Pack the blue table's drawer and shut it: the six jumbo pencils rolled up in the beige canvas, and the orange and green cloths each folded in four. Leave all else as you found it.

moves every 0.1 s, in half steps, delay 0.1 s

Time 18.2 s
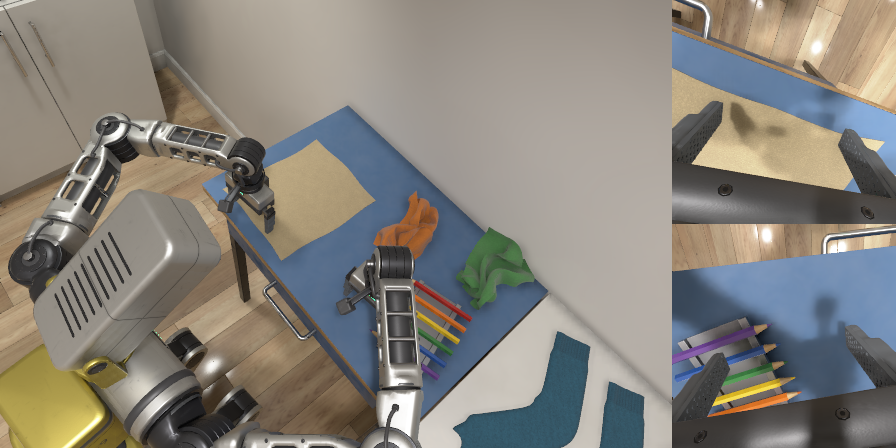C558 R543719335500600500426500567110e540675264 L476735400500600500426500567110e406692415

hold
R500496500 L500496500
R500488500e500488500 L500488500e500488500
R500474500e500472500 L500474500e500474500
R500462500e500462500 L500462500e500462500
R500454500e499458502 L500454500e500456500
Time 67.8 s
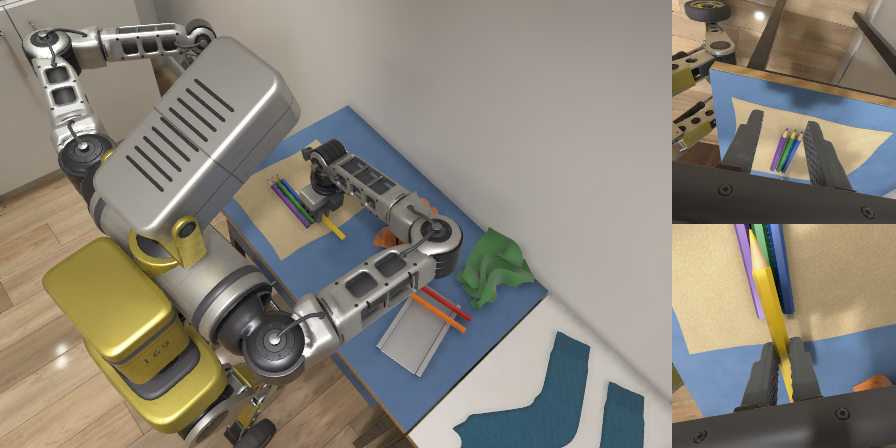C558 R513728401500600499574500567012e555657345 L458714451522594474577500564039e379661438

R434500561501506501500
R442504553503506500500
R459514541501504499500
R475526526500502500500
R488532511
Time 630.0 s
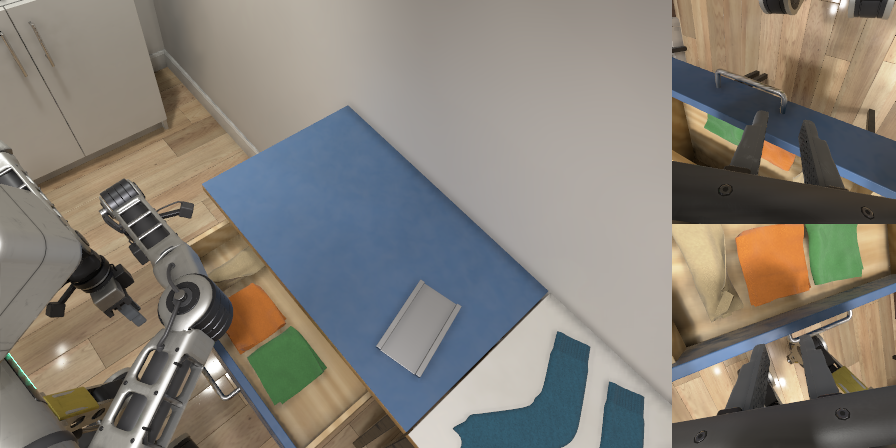C558 R444724353535591477555460427030e468657310 L425732332538590479446540574030e352660388

hold
R509498489503500500500 L506510503503500497497
R521494476506498503505 L511522503506500495489
R536490462510498505500 L518534505507500493500
R546488450511498506504 L522544510510500491493
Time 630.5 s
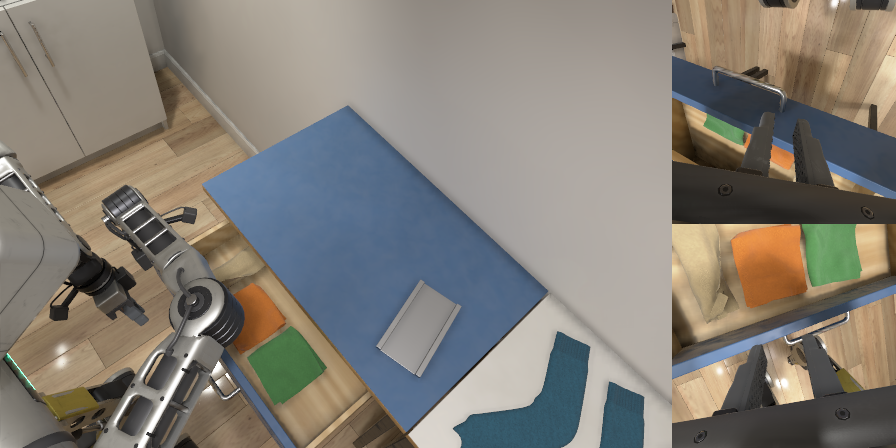C558 R449723347533592481557464426035e477654306 L427737333541589483448539576019e354664388

R551486443512498508500 L525550510513498488500
R550486442514498506503 L525550510513498488496
R550486442513498505500 L525548510511500488500
R551486443511498506503 L522544510511500488493
R551486443512498508500 L518538508510500491500
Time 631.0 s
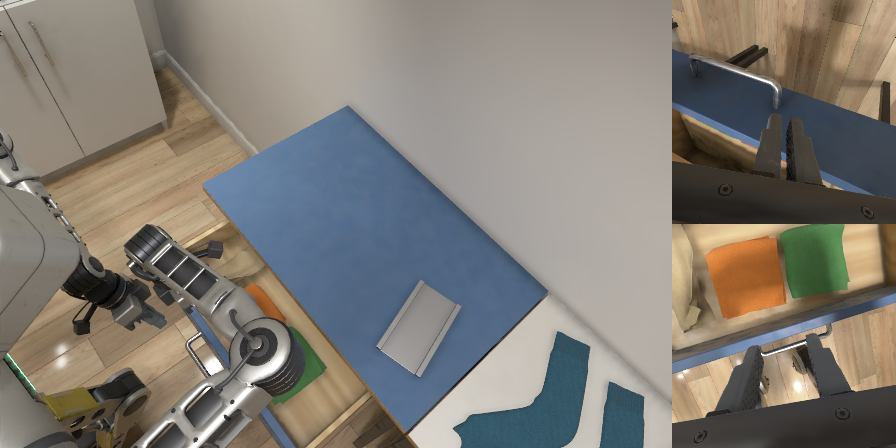C558 R463719332528596494560478424045e499649288 L434750336551585493452536580000e358676387

R550486442512498508504 L517532506509500492500
R551484443513498505500 L514526506506500495500
R551484443513498505503 L510520508503500497500
R550486442511496506500 L508516506501500499500
R551486443511496506503 L507514505
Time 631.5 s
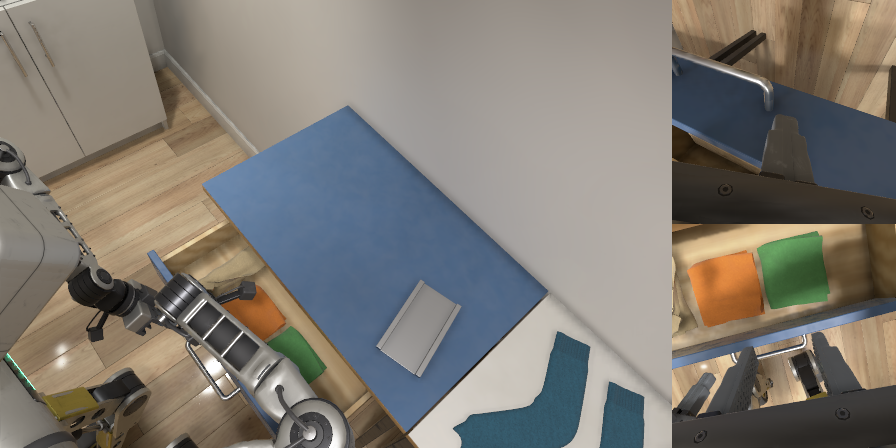C558 R475715317522597506563490423052e512647267 L437757338555583497453534582000e360682386

R549486444514498506500 L508514506
R549486444514498506504 L508514506
R550486442511498506500e502510371 L508514506
R549486444511498506500 L508514506
R537488458510498505500 L505510506
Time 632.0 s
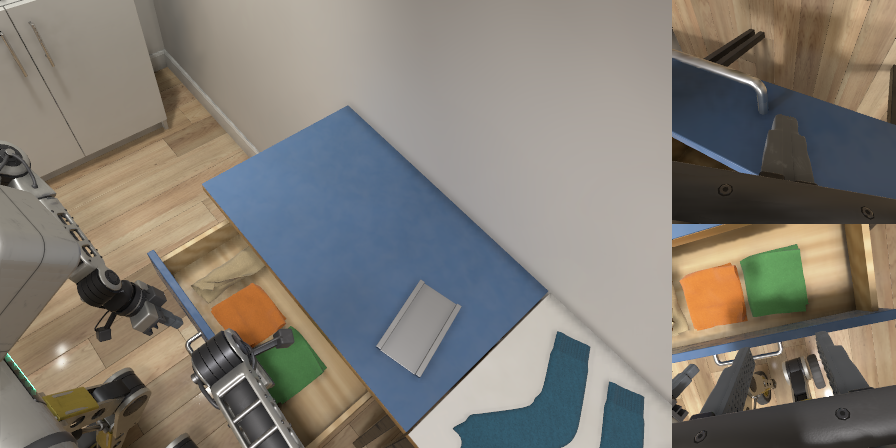C558 R491711300515597520566505425059e516651225 L440761339555583497453534582000e362684385

R525492472507498502500 L504506504
R513496485503500500500 L503504503
hold
hold
hold
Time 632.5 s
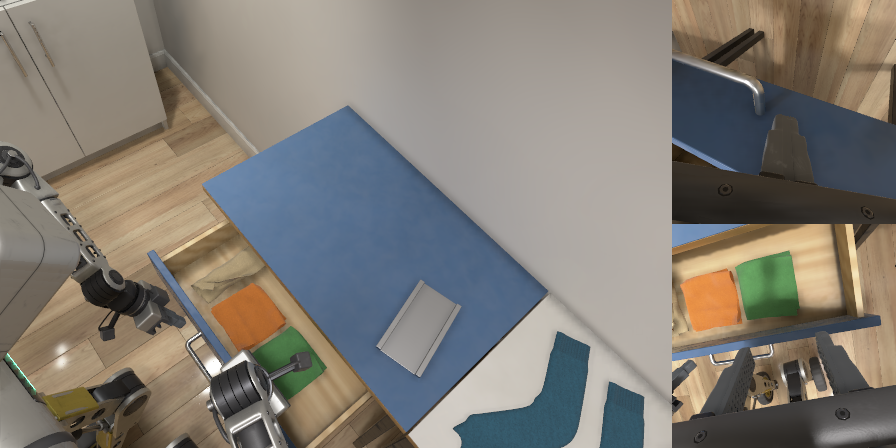C558 R494709296514596524566509425059e514653216 L441762340555583497453534582000e362684385

hold
hold
hold
R501500501
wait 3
L504500504
L510500508
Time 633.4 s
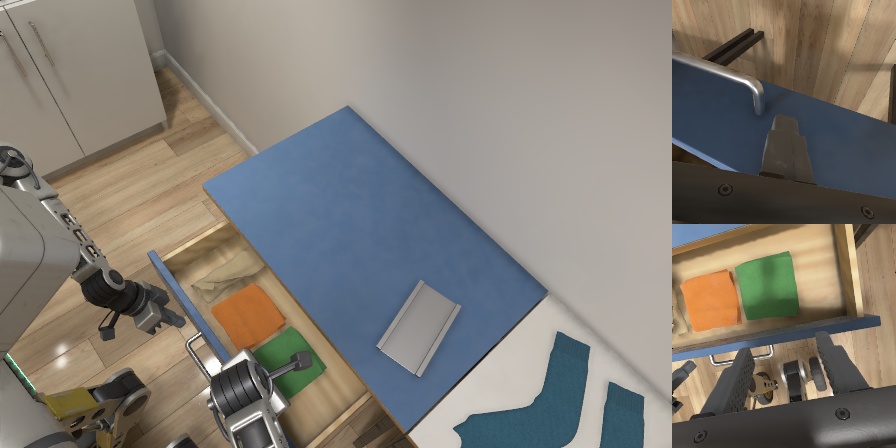C558 R494709296514596523566508425059e514653217 L441762340555583497453534582000e362684385

L511500509
L510500508
L510500508501500499500
L511500509504498499500
L514500512
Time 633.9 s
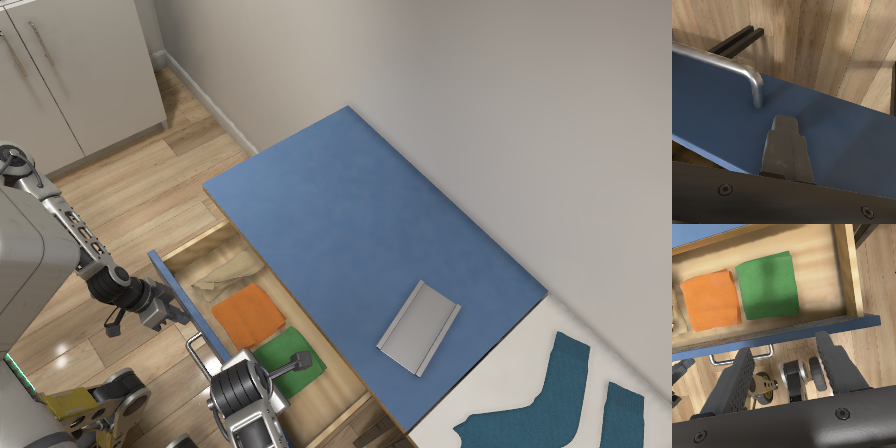C558 R494709296514596523566508425059e514653217 L443762342555583498453533582000e364684385

L516500515504498499500
L519500515507498499500
L519500515509498498500
L522498518509498498500
L523498520509496498500
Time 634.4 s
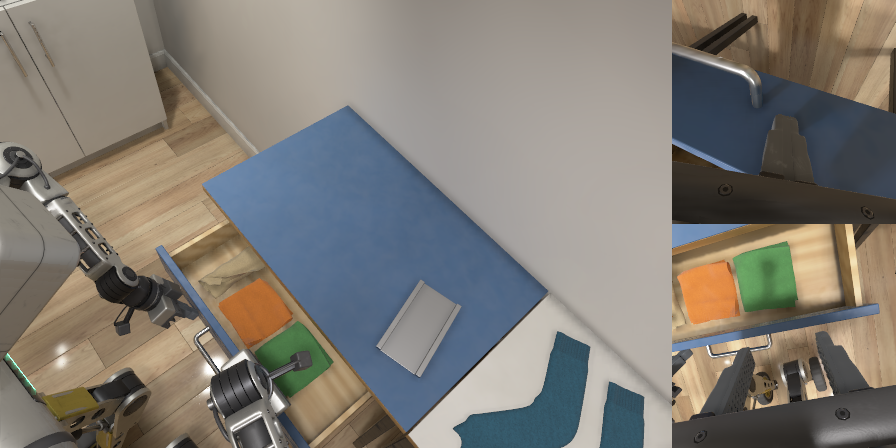C558 R494709296514596523566508425059e514653217 L447762346556583503452529582000e366684385

L526498522509496498500
L527498524510496499500
L530498524511496498500
L531498526511496498500
L530498524511496498500
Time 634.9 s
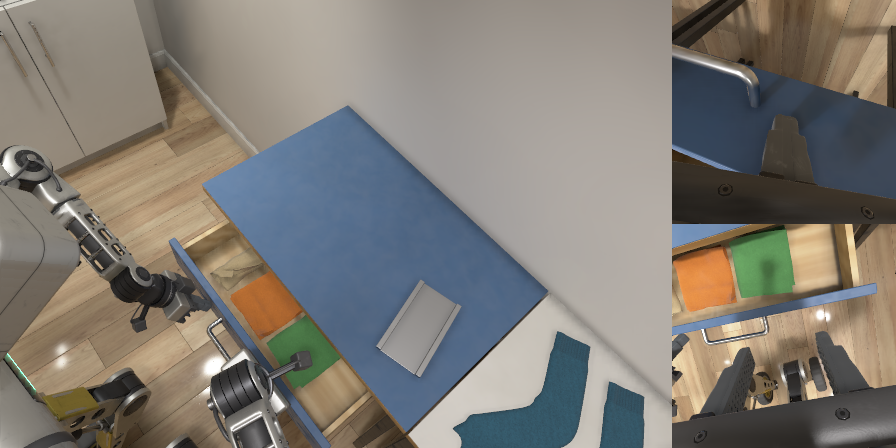C558 R494709296514596523566508425059e514653217 L455762352556581514448522583000e373685384

L530498524510496496500
L530498524510496496500
L528498525511496498500
L528498525511496498500
L530498524510496496500
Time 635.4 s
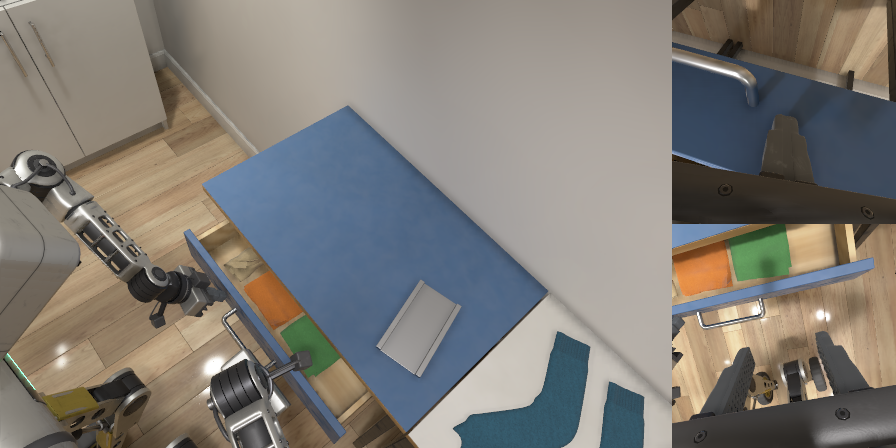C558 R494709296514596523566508425059e514653217 L463762359557578524445514583000e379686382

L529498523510494496500
L527500524510494496500
L527500524509496498500
L527500524510496499500
L526500522510494499500e530494492
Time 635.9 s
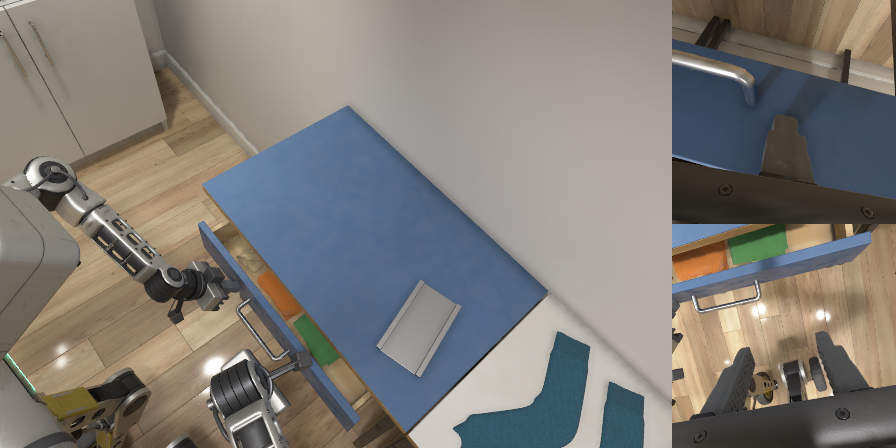C558 R494709296514596523566508425059e514653217 L471762365558574534442508581000e385688380

L526500522509494498500e536486492
L523500520509496498500e531484493
L522500518507496499500e527488491
L520500517506496497500e524492491
L519498515506496497500e520494492
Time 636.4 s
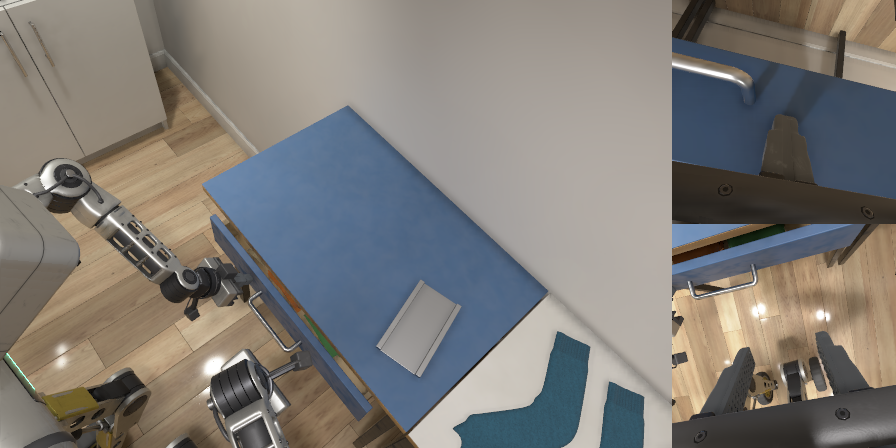C558 R494709296514596523566508425059e514653217 L477762370557571541438504579000e392685378

L516500515506498497500e516496494
R500500500 L515500513506498497500e517496492
L514500512504498499500e513498494
L511500509503498500500
L510500508503498500500
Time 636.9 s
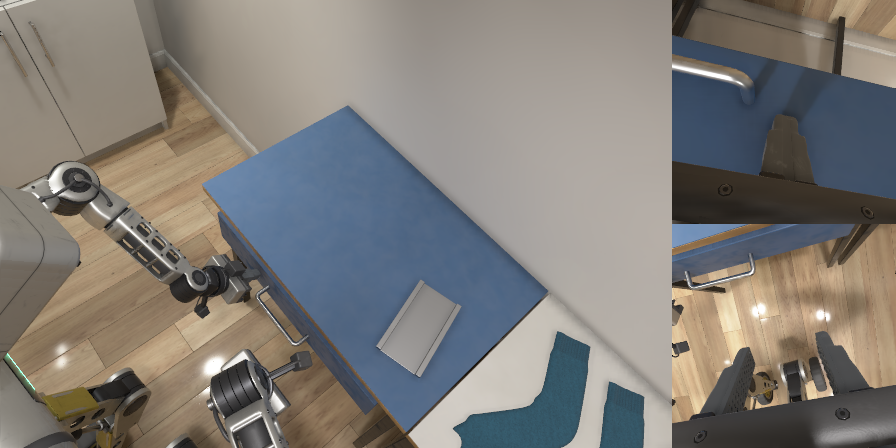C558 R494710296514596523566508425059e514653217 L481762374557568546437501577000e397684376

L508500506
L506500503501498499500
hold
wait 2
L500502500
L503500503
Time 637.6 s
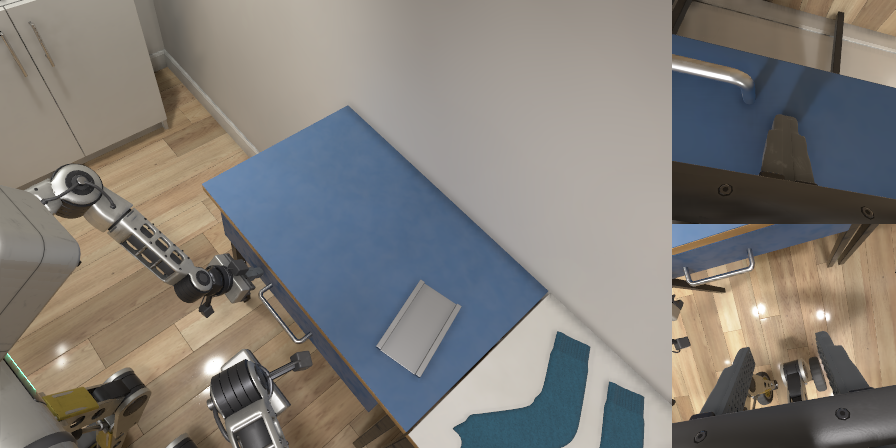C558 R494710296514596523566508425059e514653217 L482762375557567548435500576000e398684375

L504500504
L505500506
L507500505
L506500503
L504500504
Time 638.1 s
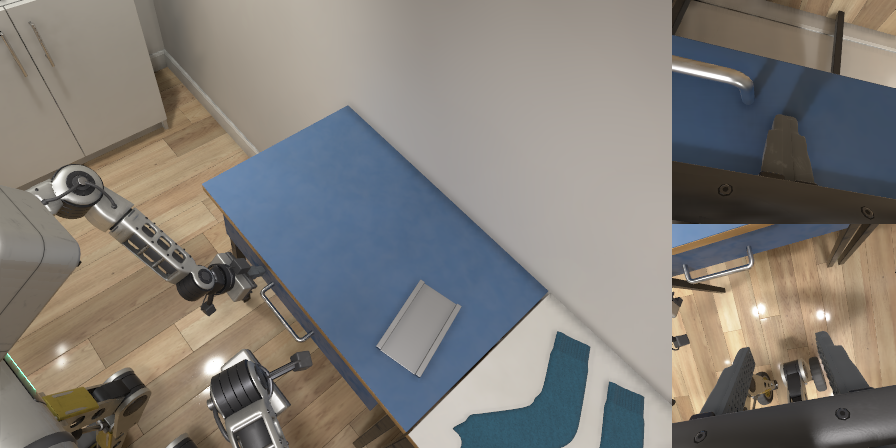C558 R494710296514596523566508425059e514653217 L484762376557567548436500576000e399684375

L504500504
L504500504
L504500504
L503500503
L504500502
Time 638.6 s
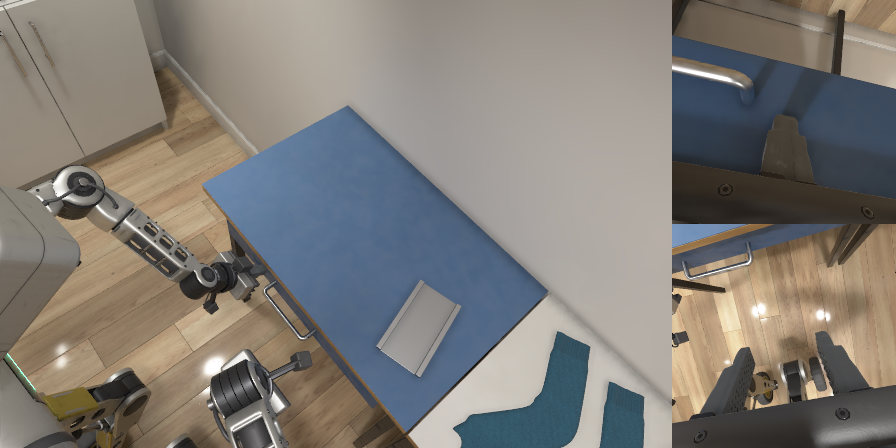C558 R494710296514596523566508425059e514653217 L485762377557567548435500576000e399684374

L504500502
L506500503
L507500505
L500500500
hold
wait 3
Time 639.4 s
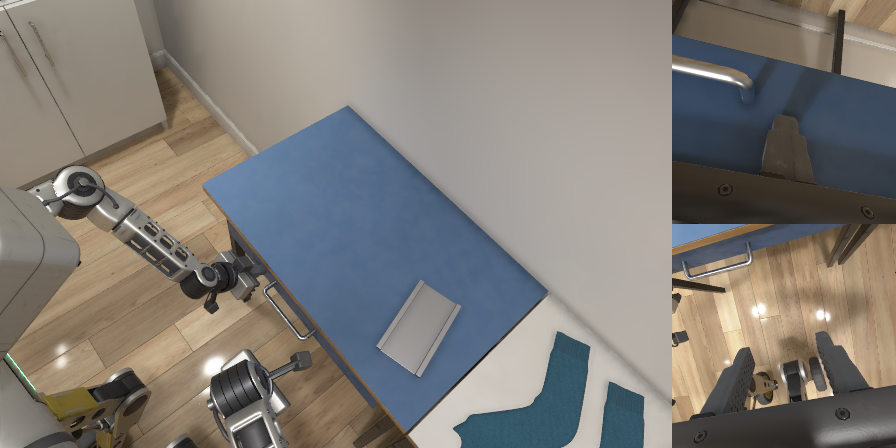C558 R494710296514596523566508425059e514653217 L485762377557567548435500576000e399684374

hold
R500500500500500500504 L493492493500500500510
R500500500500500500510 L482484484500500500515
L467472476
R500500500500500500507 L456464467500500500513
L451462469496502501500
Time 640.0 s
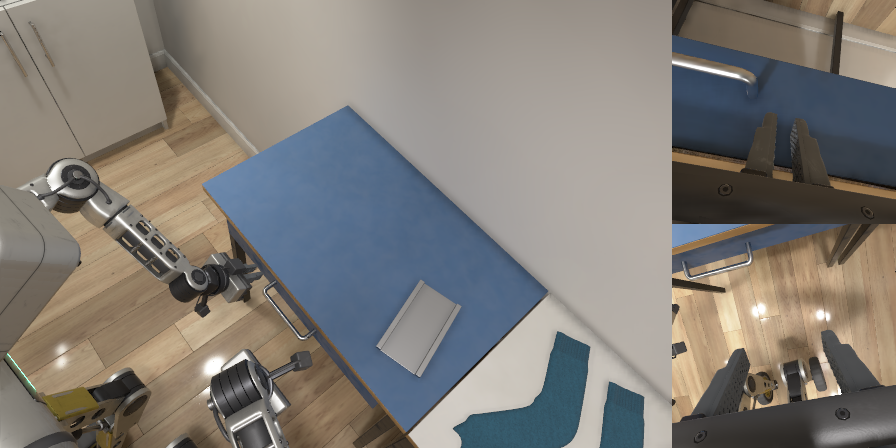C558 R494710296514596523566508425076e514653217 L478756372557567548436500577028e395681378

R500500500500500500506 L446462476491504505515
L443460484485504508500
R500500500500500500507 L441460489481506509515
L440462490481506509500
R500500500500500500506 L439462493481506509515
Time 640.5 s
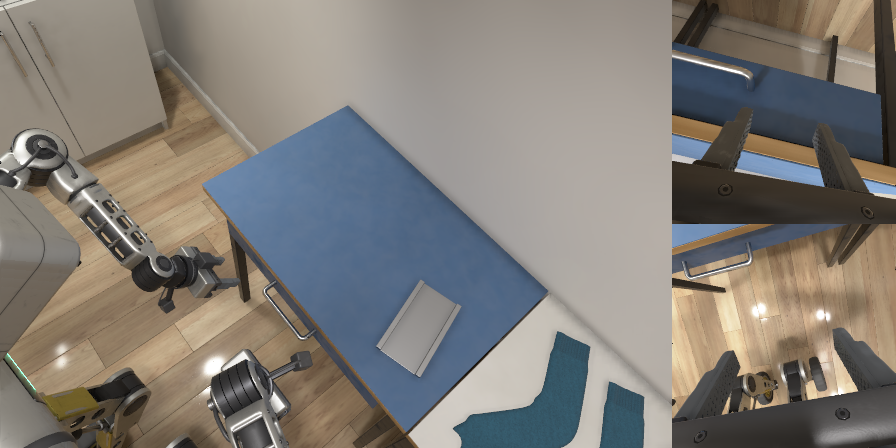C558 R494710296514596523566509425089e514653217 L464746367555575537439506579058e384672384

L439462493478508509500
R500500500500500500506 L439462493480508510515
L438460491480506510500
R500500500500500500507 L440460490480506510516
L441460491480506510500
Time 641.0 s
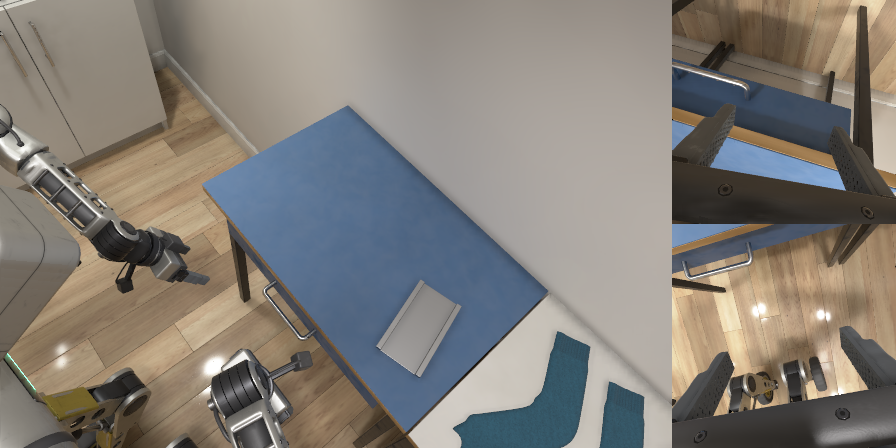C558 R494710296514596523566509425108e514653217 L445734365549586516443517581104e361658388

L442462493480506510506e431456492
L454470493484506506500
L469480496490504504500
L485490498494502503500
hold
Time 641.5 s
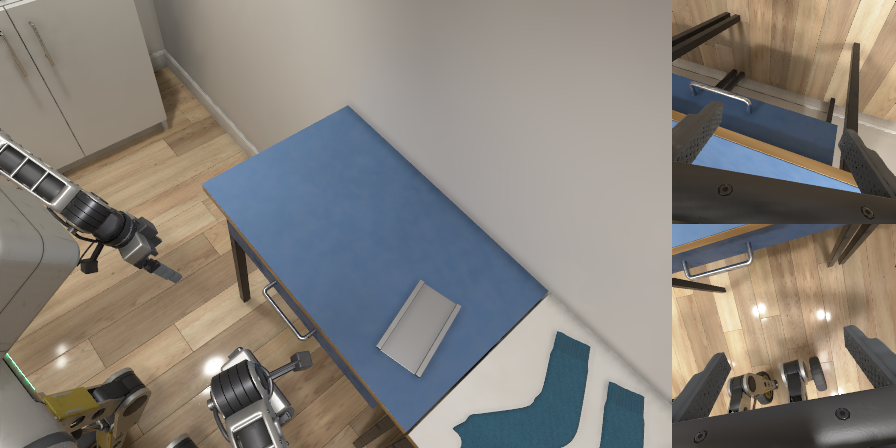C558 R494710296514596523566509425108e514653217 L434727363545589504446524581110e348651386

hold
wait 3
R499500499
hold
hold
hold
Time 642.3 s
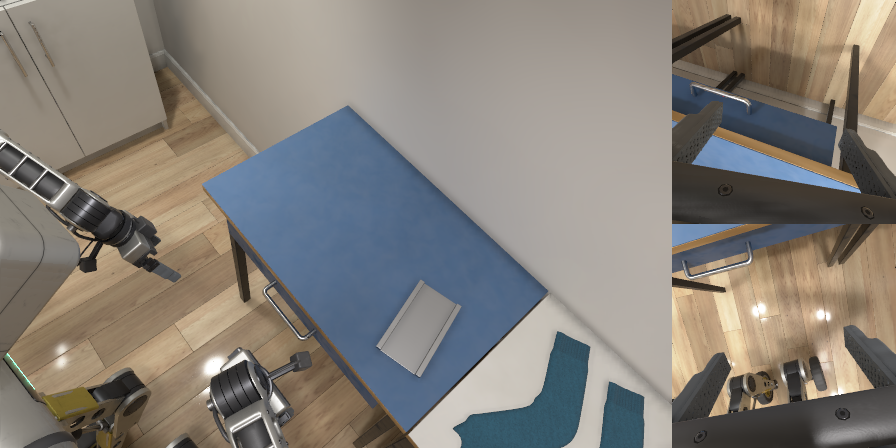C558 R494710296514596523566509425108e514653216 L434727363545589503446524580110e348651386

hold
hold
hold
hold
hold
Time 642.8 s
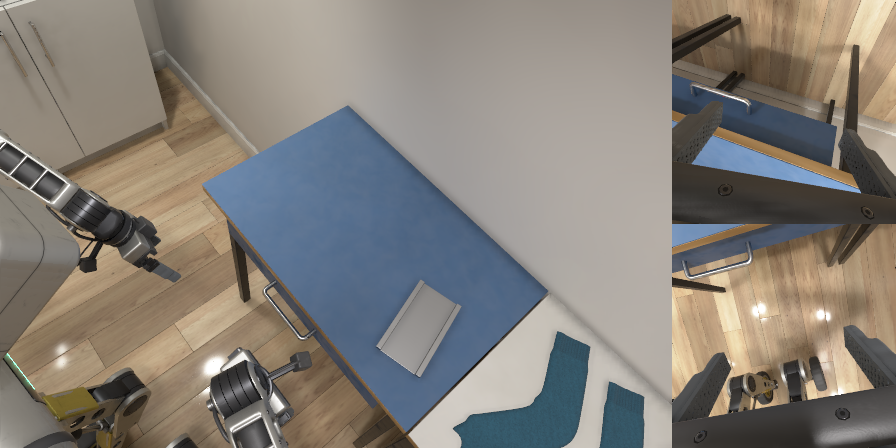C558 R494710296514596523566509425108e514653216 L434727363545589503446524580110e348651386

hold
hold
hold
hold
hold
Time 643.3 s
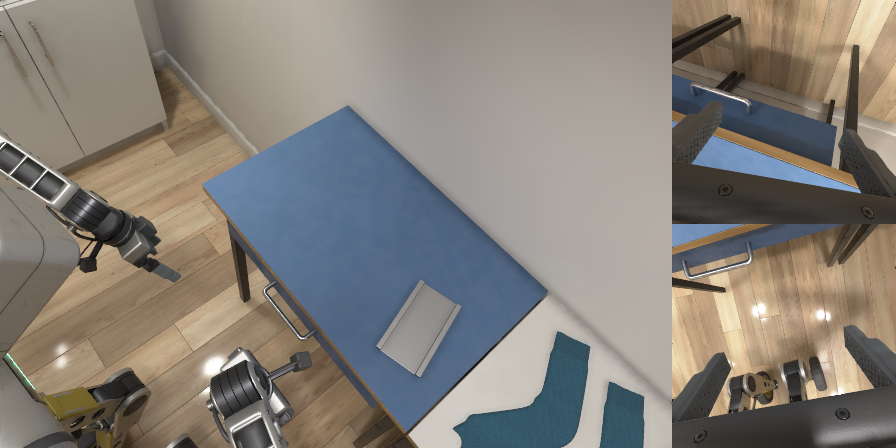C558 R494710296514596523566509425108e514653216 L434727363545589503446524580110e348651386

done
